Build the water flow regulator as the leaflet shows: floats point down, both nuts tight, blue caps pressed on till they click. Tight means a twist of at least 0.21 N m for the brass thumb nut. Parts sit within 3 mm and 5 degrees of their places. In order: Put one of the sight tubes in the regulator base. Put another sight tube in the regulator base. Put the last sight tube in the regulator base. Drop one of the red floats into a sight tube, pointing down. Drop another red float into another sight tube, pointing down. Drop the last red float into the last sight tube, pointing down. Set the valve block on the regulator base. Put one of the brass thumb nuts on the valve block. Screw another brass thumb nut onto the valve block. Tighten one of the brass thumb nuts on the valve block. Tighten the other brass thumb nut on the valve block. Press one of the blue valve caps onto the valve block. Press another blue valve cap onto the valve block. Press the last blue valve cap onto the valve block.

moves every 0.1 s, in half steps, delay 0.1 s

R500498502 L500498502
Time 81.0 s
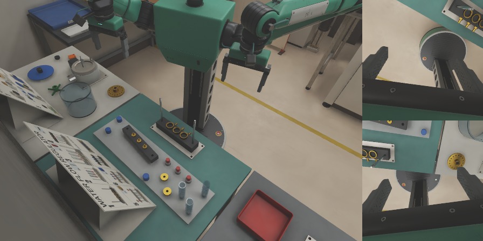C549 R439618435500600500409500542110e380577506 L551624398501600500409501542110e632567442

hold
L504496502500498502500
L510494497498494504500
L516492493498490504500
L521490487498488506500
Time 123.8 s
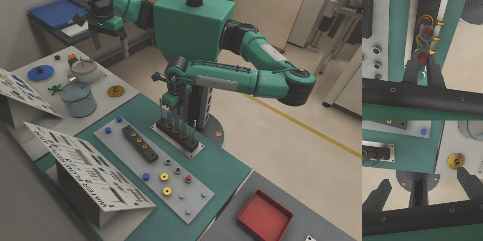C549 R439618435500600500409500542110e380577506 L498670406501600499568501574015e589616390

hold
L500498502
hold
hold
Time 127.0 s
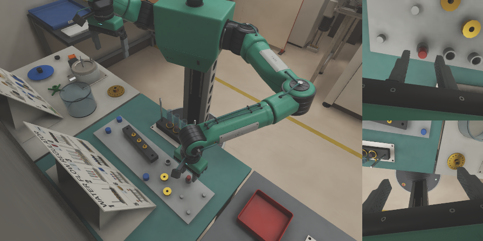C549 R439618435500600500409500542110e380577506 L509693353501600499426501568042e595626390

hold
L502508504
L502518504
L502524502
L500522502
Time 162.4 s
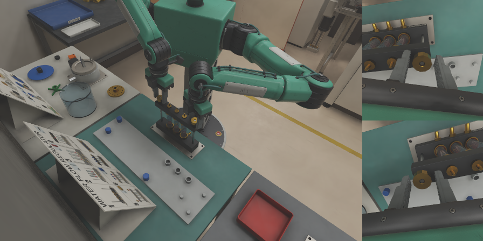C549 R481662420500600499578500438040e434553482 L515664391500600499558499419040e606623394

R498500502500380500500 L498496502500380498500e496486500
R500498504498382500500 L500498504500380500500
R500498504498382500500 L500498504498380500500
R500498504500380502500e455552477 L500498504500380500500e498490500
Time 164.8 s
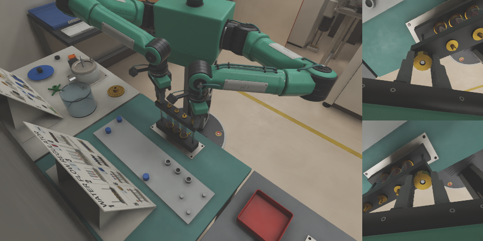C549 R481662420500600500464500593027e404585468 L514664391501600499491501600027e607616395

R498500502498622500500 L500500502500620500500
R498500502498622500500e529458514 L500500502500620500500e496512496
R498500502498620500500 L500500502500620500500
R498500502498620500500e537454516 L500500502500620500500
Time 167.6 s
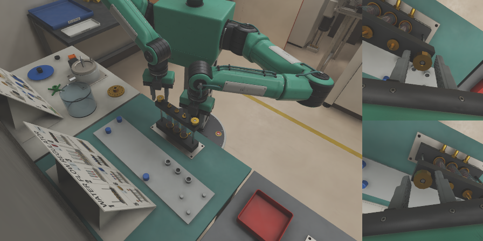C549 R481662420500600499600500496040e423561477 L515664391500600499595499469040e607621394

R498500504500382500500e457548479 L498498502500382500500
R498500502500384500500 L498498502500382498500
R500500504500384502500 L500498504500384500500
R500500502500382500500e469548482 L498498502500384500500e498488500
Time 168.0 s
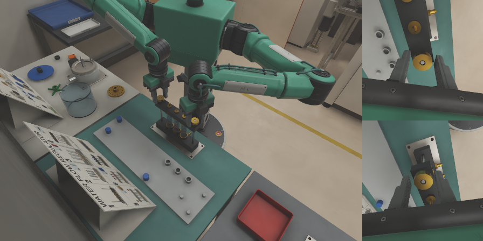C549 R481662420500600500568500573040e413571473 L514664391501600499585500552040e607619395

R500498502500382500500 L500498502500382500500
R500498504500384500500 L498496502500382500500
R498500504500384500500e475546483 L498498504500382500500e498490500
R498500502500382500500 L498498504502382500500
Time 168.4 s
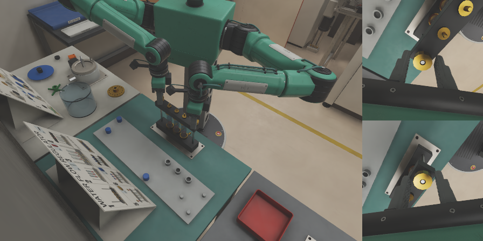C549 R481662420500600499490501599040e406581470 L514664391500600499517501599040e607617395

R500498504500382500500 L500498504502384500500
R500498504500382500500e485540487 L500498502500384500500e498488502
R500498502500384502500 L498498502500382500500
R500498502500384502500 L498496504500382500500
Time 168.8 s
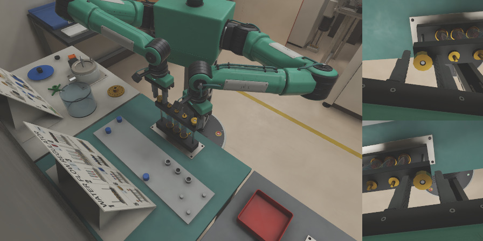C549 R481662420500600499418500557040e402590467 L514664391501600499437501577040e607614395

R500500504500382500500e489536491 L500498502500382500500e498488502
R498500502500382500500 L500498502500382500500
R498498504500390500460 L498498504500390500460
R500498504500430500500 L498498504500430500500
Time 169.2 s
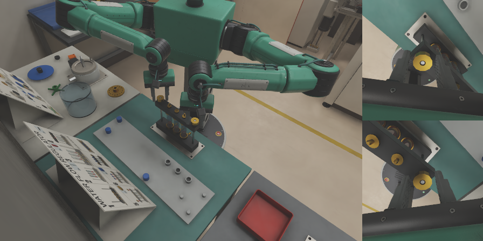C549 R481662420500600499403500476040e400597465 L515664391501600499400501503040e607612396

hold
hold
R500500502500508500500 L498498502500508500500
R498500502500548500500e506484504 L498498502500548500500e498500496
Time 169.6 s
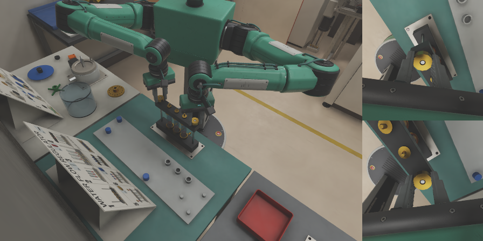C549 R481662420500600499410500457027e399600464 L514664391501600499402501483027e607611396

R498500502500590500500 L498498502500592500500
R498500502500612500500 L498498502500614500500
R498500502500618500500e512468507 L498498502500616500500e498512496
R500500502500618500500 L498498502500618500500
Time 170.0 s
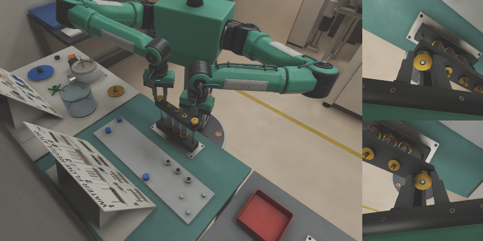C549 R481662420500600500402500519027e400595465 L515664391501600499411501546027e607613396

R500500502498618500500e515464509 L498498502500618500500
R498500502498618500500 L498498502500618500500
R498500502500618498500e517464511 L498498502500618500500e498508498
R498500502498618498500 L498498502500618500500
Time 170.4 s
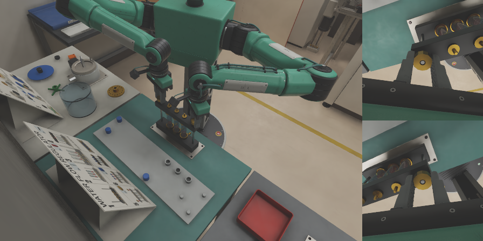C549 R481662420500600500451500587027e403587468 L515664391501600499476501597027e607616395

R498500502498618500500 L498498502500616500500
R498498502500616500500e525460511 L498498502500616500500e498512496
R498498502498616500500 L498498502500618500500
R498498502498618500500 L498498504500618500500e500506498
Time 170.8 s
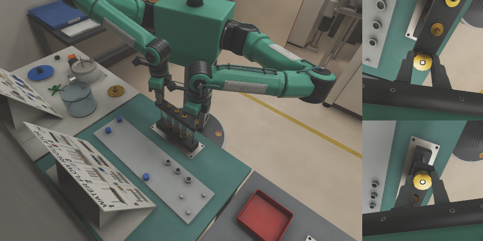C549 R481663420500600500533500594027e408579470 L515664391501600499557500582027e607618395

R498498502498618500500 L498498504500618500500
R498498502498618500500e539454516 L498498504500618500500
R498498502498618500500 L500498504500618500500
R498498502498618500500e549454517 L500498504500618500500e498510498
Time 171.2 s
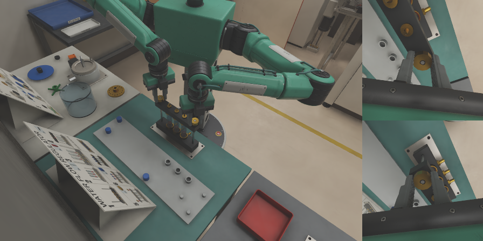C549 R481663420500600500593500536027e414569474 L514664391501600499600499510027e607619394

R498498502498616500500 L500498504500618500500
R498498502498616500500 L500498504500618500500
R498498502498618500500e561458518 L500498504500618500500e498508498
R498498502498618500500 L500498504500616500500
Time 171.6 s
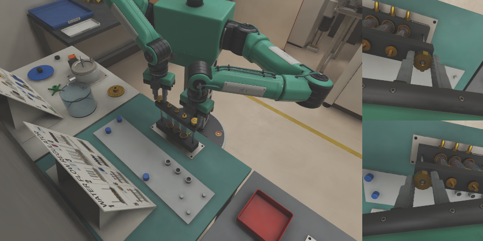C549 R481663420500600500589500454027e425560478 L514664391501600499572499431027e606622394

R498498502498610500500 L500498504500608500500
R498498502498570500500 L500498504500570500500
L500498502500528500500
hold
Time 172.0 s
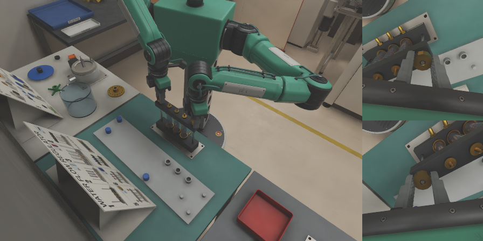C549 R482663421500600500544500410027e436553482 L514664391501600499518499402027e606623394

hold
R498498502500500500513 L500498502500498500513
hold
hold
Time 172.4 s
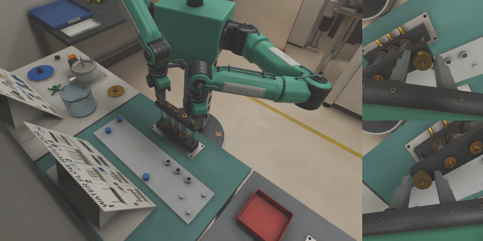C549 R481663420500600500543500410040e436553482 L514664391501600499518499402040e606624394

L500498504500500500500
R500498502498490500500 L500498504500492500500
R500498502498452500500 L498498504500452500500e498492500
R498498504500410500500 L498498502500410500500
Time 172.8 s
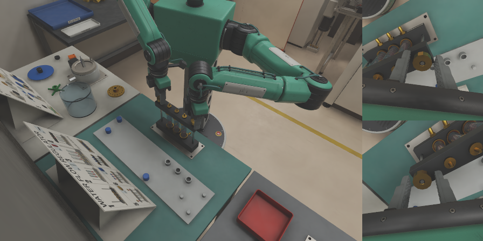C549 R482663420500600499549499413040e436553482 L515664391501600499524499403040e606624394

R496500504500388500500e440540476 L498498502500388500500
R498500502500382500500 L498498502500384500500
R500498502500382502500 L500498504500382500500e500486502
R500498502500382502500 L500498504500382500500
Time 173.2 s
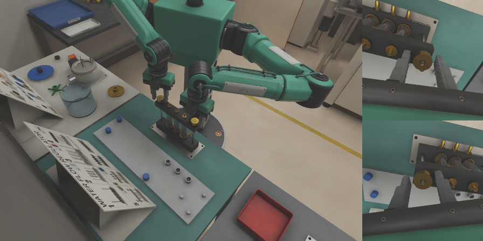C549 R481663420500600500597500476040e424560478 L514664391500600499586499449040e607622394

R500498504500384500500 L498496502500382500500
R498500504500384500500e457548481 L498498502500382500500
R498500502500384500500 L498498502500382500500
R500500502500382500500 L500498504500384500500e496490500
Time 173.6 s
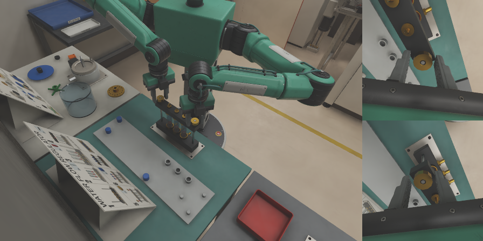C549 R481663420500600499582501557040e414570474 L514664391500600499595500533040e607620395

R500498502500382500500 L500498504500384500500
R500500504500382500500e473544484 L498498502500382500500e498486500
R498500504500384500500 L498498502502382500500
R498498504500384500500 L498496504502382500500
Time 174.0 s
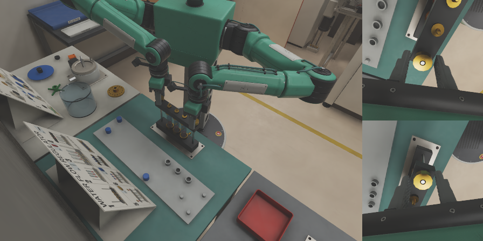C549 R481663420500600499510501599040e407579470 L514664391500600499537501593040e607617395

R500498504500382500500e481544485 L500498504500382500500e498488502
R500500502500382502500 L500498502500384500500
R500498502500384502500e487538487 L500498502500384500500
R500498502500384500500 L498498502500382500500
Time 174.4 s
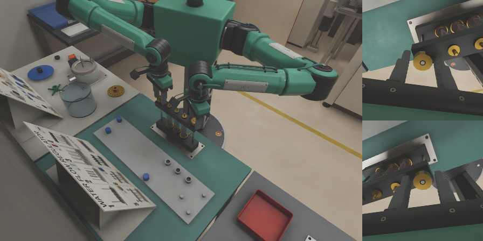C549 R481663420500600499432500573040e403588467 L515664391500600499455501589040e607615395

R498498502500382500500e487536491 L498498504500382500500e496486500
R498500504500382500500 L498498504500382500500
R500500504500382502500 L498498504500382500500
R500500504500390502460e495530490 L498498502500390500460e498490500
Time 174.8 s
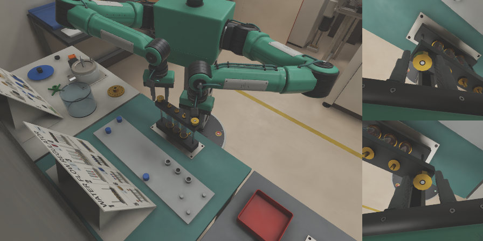C549 R481663420500600499400500496040e400596466 L514664391501600499403501524040e607612396

R498498502500430500500 L500498502500430500500
R498498502500474500500
hold
R500498504500508500500 L498496504500508502500
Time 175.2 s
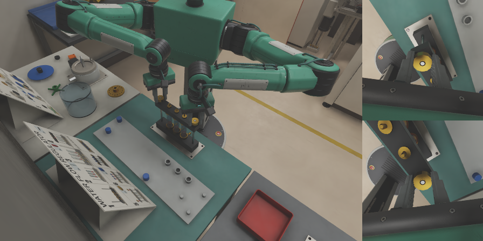C549 R481663420500600499410500456027e399599464 L515665391501600499402501482027e607611396

R500498504500548500500 L498496504500548500500
R500498504500592500500e506478506 L498496504500592500500e498510496
R500498504500614500500 L498496504500614500500
R500498504500616498500e510468507 L498496504500618500500e496512496
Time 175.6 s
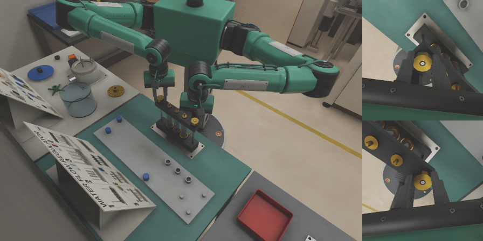C549 R481663420500600499400500499027e400597465 L514665391501600499403501526027e607612396

R500498504498616498500 L498496504500618500500
R500498504498618500500 L500496504500618500500e496512496
R500498502500618498500 L500496504500618500500
R500498502500618498500e515464511 L500498504500618500500e496510496
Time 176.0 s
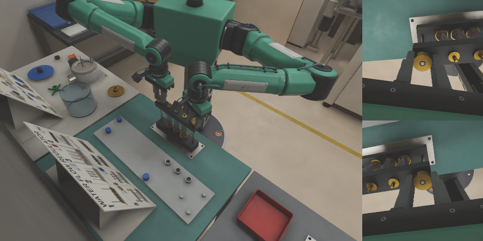C549 R481663420499600499433500575027e402590467 L514665391501600499456501590027e607615395

R500498502498618498500 L500498504500616500500
R500498502498618500500 L500498502500616500500
R500498502498618500500e523462513 L500498502500618500500e496510496
R500498502498618500500 L500498502500618500500
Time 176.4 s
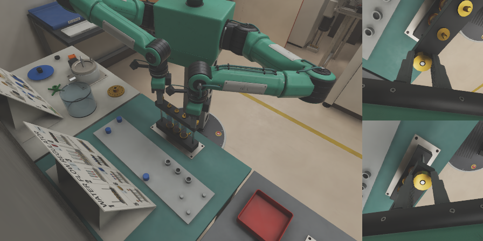C549 R481663420500600500513500599027e406582469 L514665391501600499539500592027e607617395

R500498502498616500500e529456514 L500498502500618500500
R500498502498616500500 L500498502500618500500
R500498502498618500500e537454516 L500498502500618500500e498508498
R500498502498618500500 L500498502500618500500
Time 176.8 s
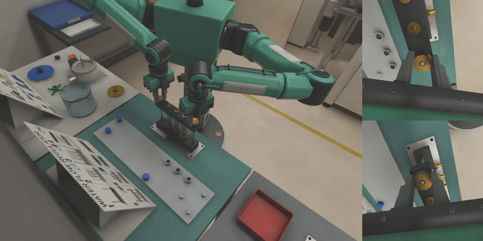C549 R481663421500600500583500556027e412573472 L514665391501600499595499531027e607619394

R500498502498616500500e545454517 L500498502500618500500
R498498502498616500500 L500498502500616500500
R498498502498618500500 L500498502500616500500e498506498
R498498502500618500500 L498498502500618500500
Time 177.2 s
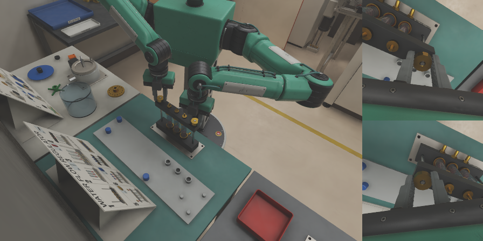C549 R481663421500600500596500474027e421563476 L514665391501600499586499448027e606622394

R498496502500618500500e565460520 L498498502500618500500
R498496500498610500500 L498498502500610500500
R498496500498570500500 L498498502500570500500e498504498
L498498502500528500500
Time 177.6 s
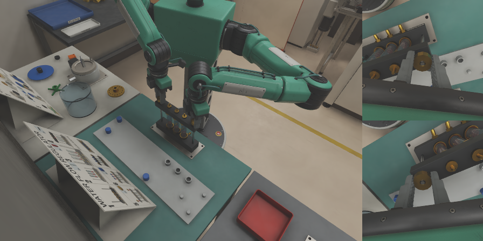C549 R482663421500600500548500412027e434554481 L515665391501600499523499403027e606623394

hold
hold
R498496502498500500513 L498498502500498500513
hold
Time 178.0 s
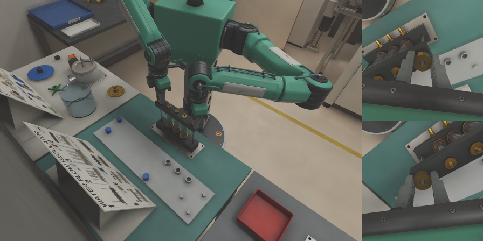C549 R482663421500600500544500410027e436553481 L515665391501600499517499402029e606623394

hold
R498498502500498500500
R500498502500490500500 L500498504500492500500
R500498504500452500500 L500498504500454500500
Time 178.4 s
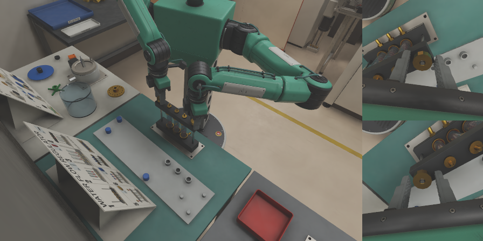C549 R481663420500600499544499410040e436552482 L514665391501600499518499402040e606623394

R500500504500410500500 L498498502500410500500
R498500502500388500500 L498498502500388500500e500488502
R498500502500382500500 L498498502500382500500
R498498504500382502500 L500496504500382500500
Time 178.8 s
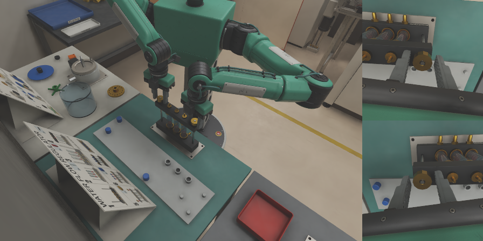C549 R481663420500600499589500455040e427558478 L514665391501600499574499432040e606622394

R500498504500382502500e453546479 L500496504500382500500
R500500502500384500500 L500498502500382500500e496490500
R500500502500384500500 L498498502500382500500
R498500504500384500500 L498498502500384500500
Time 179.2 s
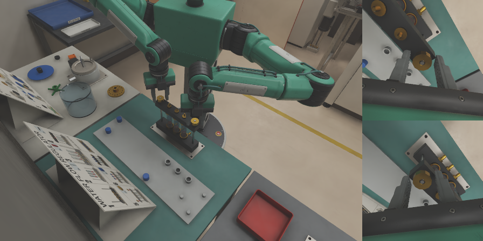C549 R482663420500600499592501538040e416568474 L515665391500600499599500512040e607620394

R498500504500382500500e465550482 L498498504500384498500e498488500
R498498502500382500500 L500498504500382498500
R500498504500382500500 L498498504500382500500
R500500504500384500500e477544485 L498498502500382500500e498490502
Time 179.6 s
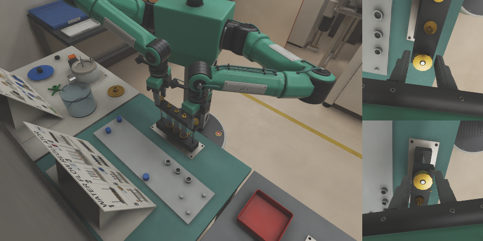C549 R481663420500600499531501595040e408578471 L514665391501600499556500583040e607618395

R500500502500384500500 L500498502500382500500
R500498502500382500500 L500496504500384500500
R498498502500382502500e483540487 L498498504500384500500e498490500
R498500502500384502500 L498498502500382500500
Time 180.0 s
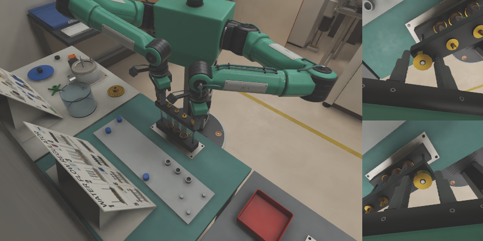C549 R481663420500600499449501586040e403587468 L515665391501600499475501597040e607616395

R500500504500384500500e489536489 L500498502500382500500
R500500504500382500500 L500498502500382500500
R498498504500382502500 L498498504500382500500e498484502
R498498502500382502500 L498498504500384500500
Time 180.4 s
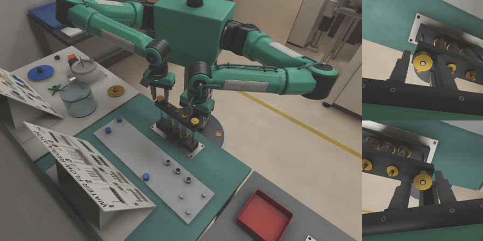C549 R481663420500600499402500518040e401594466 L515665391501600499410501544040e607614396

R500498502500390500460e493530490 L498496502500392500460
R500500504500430500500 L500498502500430500500
L498498502500472502500
L498498504
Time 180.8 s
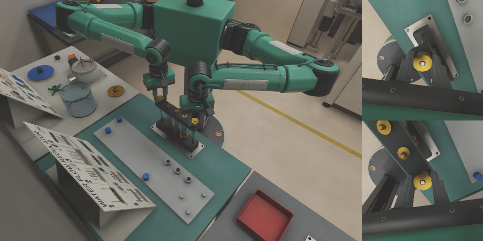C549 R481663420500600499410500456027e399600464 L515665391501600499402501483027e607611396

R500500504500508500500 L498498504500508500500
R500500504500548500500 L498498504500548500500
R500500504500592500500e508476506 L498498504500592500500
R500500504500614500500 L498498504500614500500e498512496
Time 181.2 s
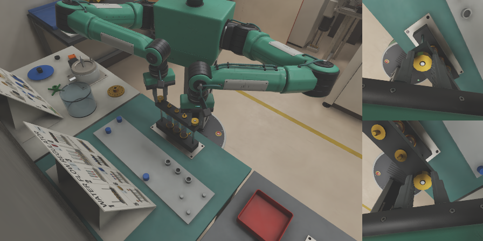C549 R481663420500600499403500477027e399599464 L514665391501600499400501504027e607612396

R500500504500618500500 L500498504500618500500
R500500504500618500500 L500498504500618500500
R500500504500618498500e513468509 L500498504500618500500e498510498
R500500504498618498500 L500498504500618500500
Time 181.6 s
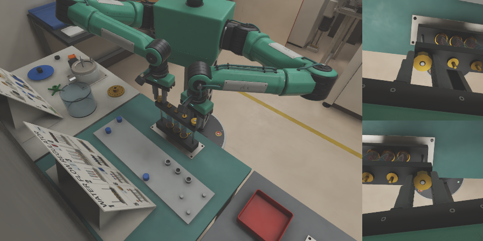C549 R481663420500600500419500559027e401593466 L514665391501600499438501578027e607615395

R500500502498618500500 L500498504500618500500
R500500502500618500500e517466509 L500498504500618500500e498512496
R500500502500618498500 L500498502500618500500
R500500502498616498500 L500498502500618500500
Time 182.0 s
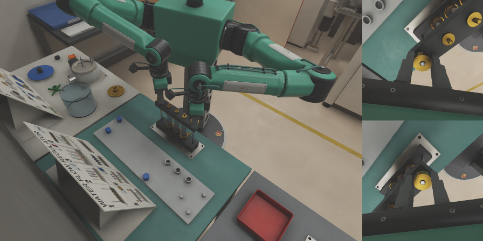C549 R481663420500600500492500600027e405585468 L514665391501600499519501598027e607617395

R500498502498616500500e525460513 L500498502500618500500e498510498
R500498502498618500500 L500498502500618500500
R500498502498618500500e533454514 L500498502500618500500
R500498502498618500500 L500498502500616500500
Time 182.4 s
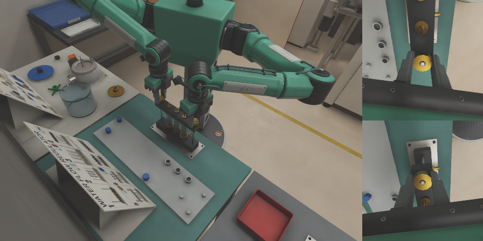C549 R481663420500600500570500572027e410576471 L514665391501600499587500550027e607619395

R500498502498618500500e539454516 L500498502500616500500e498508498
R500498502498618500500 L500498502500618500500
R500498502498616500500e549454517 L500498502500618500500e498508498
R500498502498616500500 L500498502500618500500
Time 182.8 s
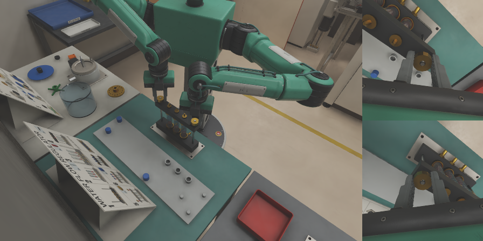C549 R481663421500600500600500494027e418566475 L514665391501600499595499468027e607621394

R498498502498618500500 L500498502500618500500e498508498
R498498502500618500500 L500498502500618500500
R498498502498610500500e563464518 L500498502500610500500
R498498502498570500500 L500498502500570500500
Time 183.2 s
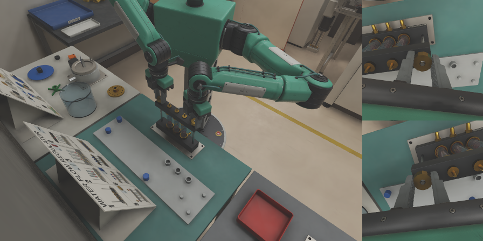C549 R482663421500600500561500421027e429557479 L515665391501600499538499407027e606623394

hold
L498498502500504500500
R498498502500500500500
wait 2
R498498502500500500513 L500498502500500500513
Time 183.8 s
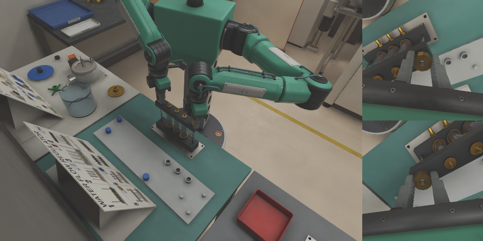C549 R482663421500600500544500410027e434554481 L514665391501600499518499402027e606624394

hold
hold
hold
R500498502498492500500 L498498504500492500500
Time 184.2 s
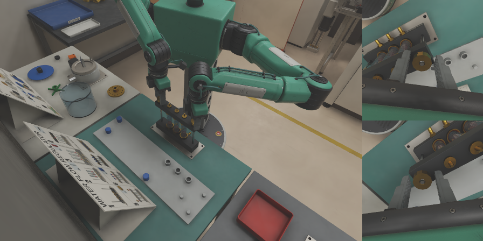C549 R481663420500600500544500410040e434554481 L515665391501600499518499402040e606624394

R500498502500450500500 L498498504500452500500e498492500
R498498504500406500500 L498498504500408500500
R498500504500386500500 L498498502500384500500
R498500504500382500500e442546475 L498500502500380500500e498492500
